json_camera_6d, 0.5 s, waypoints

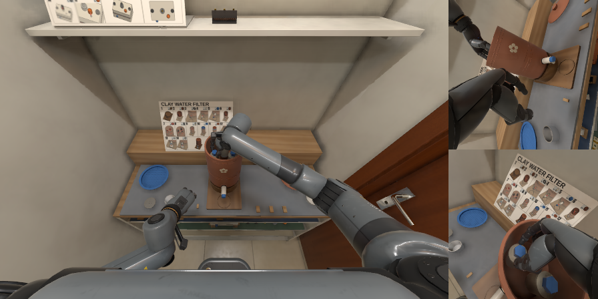R -40 9 702, -21 80 57, -34 -60 72, 18, tips 16 23 124, 26 70 125, 6 44 74, -13 40 66. L -165 218 630, -30 31 90, -58 69 -43, 20, tips 17 -21 124, 26 -72 125, 6 -44 74, -13 -40 66. Base. Head 0 50. Camera 876, 0 -64 -77
{"right": {"position": [-0.040, 0.009, 0.702], "rotation": [-0.914, 0.043, -0.403, -0.345, -0.604, 0.719], "gripper": 0.018, "thumb": [0.016, 0.023, 0.124], "index": [0.026, 0.070, 0.125], "middle": [0.006, 0.044, 0.074], "ring": [-0.013, 0.040, 0.066]}, "left": {"position": [-0.165, 0.218, 0.630], "rotation": [0.759, 0.650, 0.033, -0.575, 0.694, -0.432], "gripper": 0.020, "thumb": [0.017, -0.021, 0.124], "index": [0.026, -0.072, 0.125], "middle": [0.006, -0.044, 0.074], "ring": [-0.013, -0.040, 0.066]}, "base": [0.000, 0.000, 0.000], "head": [0.000, 0.873]}

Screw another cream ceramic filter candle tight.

{"right": {"position": [-0.041, 0.008, 0.702], "rotation": [-0.820, 0.204, -0.535, -0.554, -0.521, 0.650], "gripper": 0.018, "thumb": [0.016, 0.023, 0.124], "index": [0.026, 0.070, 0.125], "middle": [0.006, 0.044, 0.075], "ring": [-0.013, 0.040, 0.066]}, "left": {"position": [-0.165, 0.218, 0.630], "rotation": [0.759, 0.650, 0.033, -0.575, 0.694, -0.432], "gripper": 0.020, "thumb": [0.017, -0.021, 0.124], "index": [0.026, -0.072, 0.125], "middle": [0.006, -0.044, 0.074], "ring": [-0.013, -0.041, 0.066]}, "base": [0.000, 0.000, 0.000], "head": [0.003, 0.872]}
